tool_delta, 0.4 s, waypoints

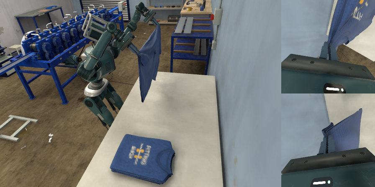R -49 441 1052, 68 71 -19, -68 71 20, 4. L 118 439 1626, 68 70 -20, -68 71 19, 6. Base. Camera 1817, -4 58 81, 100 7 0

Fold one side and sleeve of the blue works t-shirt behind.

R500497503501500500497 L500497503501500500502 B500500500
